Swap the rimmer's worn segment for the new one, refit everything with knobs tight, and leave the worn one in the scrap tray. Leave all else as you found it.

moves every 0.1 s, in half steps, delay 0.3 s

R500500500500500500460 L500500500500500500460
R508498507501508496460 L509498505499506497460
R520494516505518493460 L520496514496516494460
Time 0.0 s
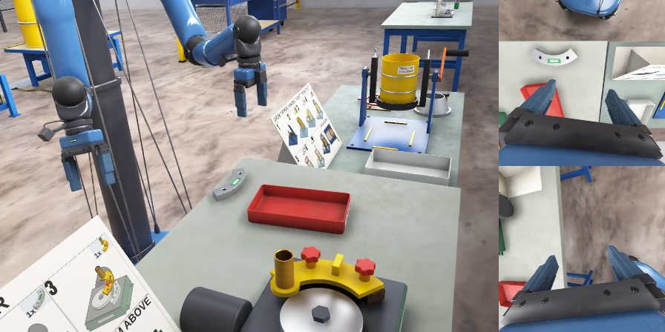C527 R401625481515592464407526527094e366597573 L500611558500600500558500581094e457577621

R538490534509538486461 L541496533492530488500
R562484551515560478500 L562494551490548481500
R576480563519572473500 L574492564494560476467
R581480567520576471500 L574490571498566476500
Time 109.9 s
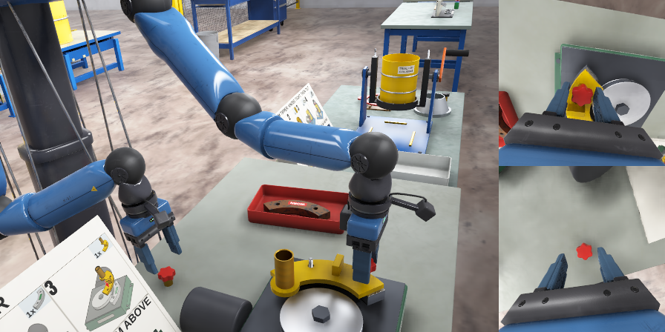C527 R449648436517598499436510424058e364617440 L548636406500600500453500412044e494579465

hold
L500500500500452500500
L500500500500404500500
L500500500500388500500
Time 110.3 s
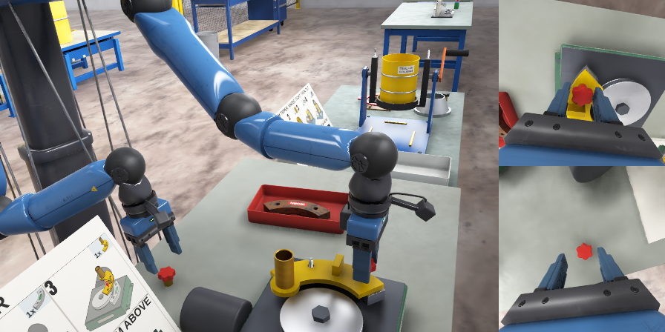C527 R449648436517598499436510424058e364617440 L548636406500600500453500412044e494579465

L498498499500386500500
L498498499500386500500
L500500500500386500500
L499500502500386500500
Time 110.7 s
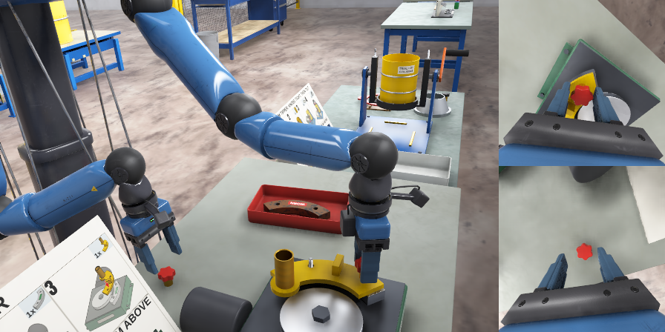C527 R450648436517598499436510424058e364617440 L548636406500600500508500400044e494579465

L500498500500386500500
L500498500500386500500
L500498500500386500500
L499500502500386500500
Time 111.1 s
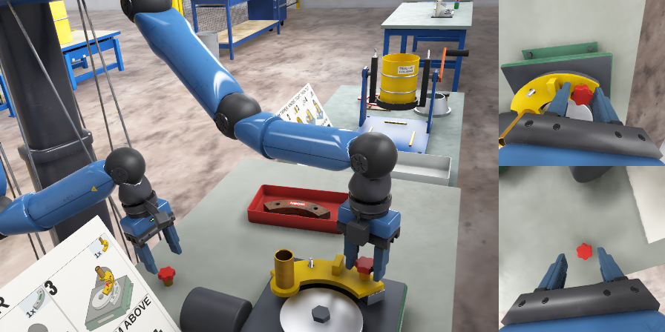C527 R449648436517598499436510424058e364617440 L548636406500600500582500442044e494579465

L500500500500386500500
L500500500500386500500
L500498500498386499500
L499498502498386499500
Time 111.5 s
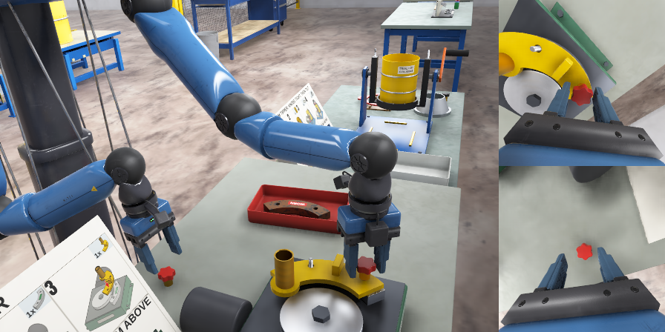C527 R449648436517598499436510424058e364617440 L548636406500600500597500525044e494579465

L499500502499386502500
L500500500499386502500
L501498498500386500500
L500498500500386500500
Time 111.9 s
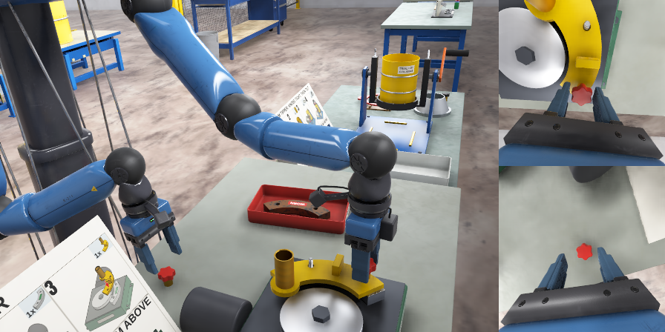C527 R449648436517598499436510424058e364617440 L548636406501600500543500590044e494580465

L498500499500386500500
L497500501500386500500
L500498500500386500500
L500500500500386500500
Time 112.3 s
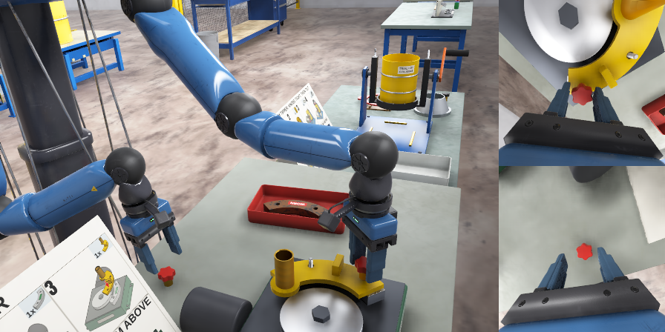C527 R449648436517598499436510424058e364617440 L548636406500600500458500591044e494579465

L500500500500394500478
L500500500500434500500
hold
hold
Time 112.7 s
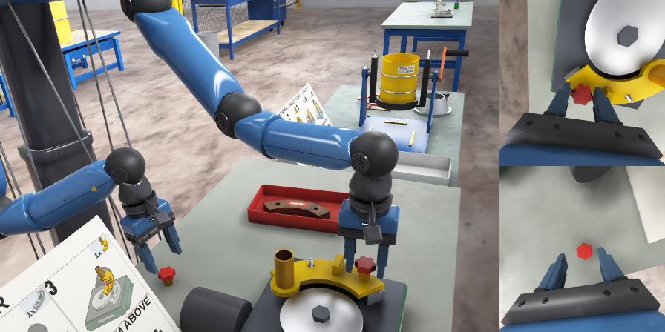C527 R449648436517598499436510424058e364617440 L548636406500600500404500526044e494579465

L499498502500500500500
hold
L500498500500508500500
L500498500498548499500
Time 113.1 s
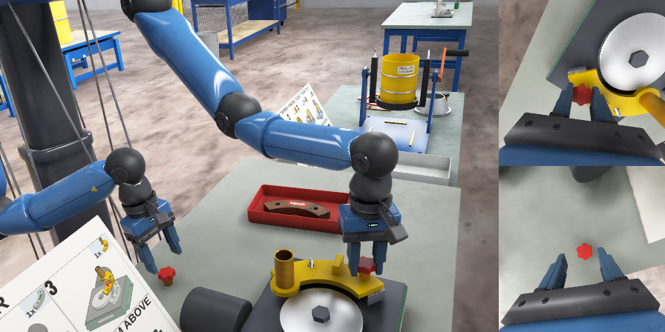C527 R449648436517598499436510424058e364617440 L548636406500600500400500498033e494579465

L500498500498590499500
L500498500501610498500
L500498500501614498500
L500498500500614500500
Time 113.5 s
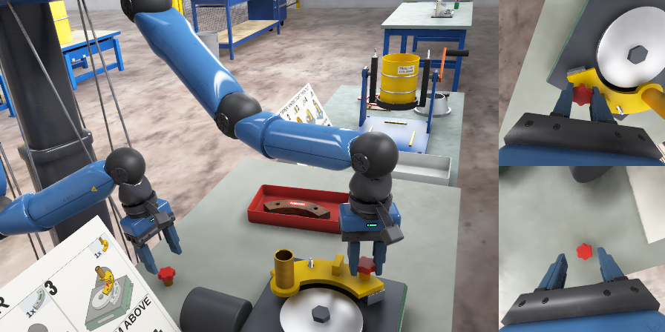C527 R449648436517598499436510424058e364617440 L548636406500600500401500513033e494579465

L500498500500614500500
L500498500500614500500
L500498500500614500500
L500498500500614500500
